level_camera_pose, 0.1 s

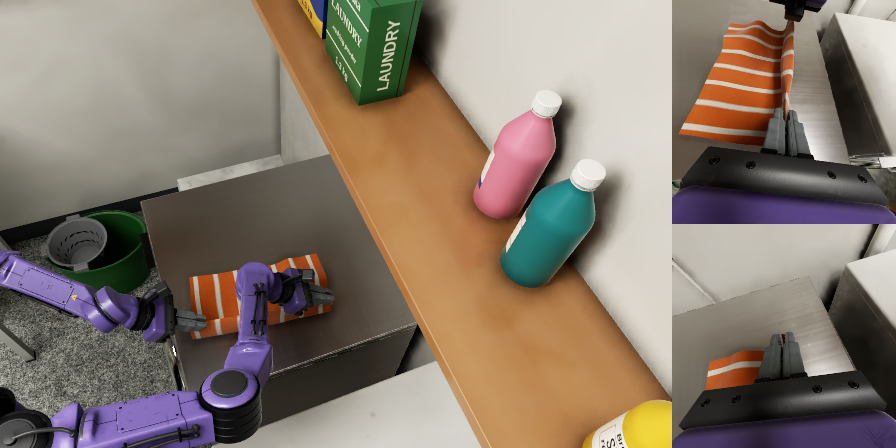R 57 1154 604, 76 62 20, 26 0 -97, 7. L -230 1152 527, 77 62 17, 22 0 -98, 7. Camera 1235, 6 82 58, 100 -7 0
R514789401576562520526500403007 L443788382577562517522500402007

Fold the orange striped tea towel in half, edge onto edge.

R517798392576562520526500403007 L445798372577562517521500402007
